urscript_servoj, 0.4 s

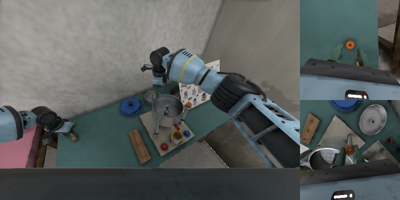R joints 99 6 -79 57 78 -94 148, 591 -45 225, 0 0 -100, 99 -15 0, 27. L joints 106 73 -124 99 83 -56 26, 393 471 52, 0 0 -100, 4 100 0, 46. Torso joints 475. Base. Camera 145 0 635, 67 0 -74, 0 -100 0
servoj([1.7333, 0.1066, -1.3718, 0.9875, 1.3568, -1.6476, 2.5784]) # right
rq_move(193) # right
servoj([1.8541, 1.2769, -2.1659, 1.7311, 1.4567, -0.9693, 0.4531]) # left
rq_move(148) # left
set_torso([0.475])
set_base([0.000, 0.000, 0.0000])

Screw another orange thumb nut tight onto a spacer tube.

servoj([1.7404, 0.1099, -1.3886, 0.9912, 1.3726, -1.6404, 2.2698]) # right
rq_move(167) # right
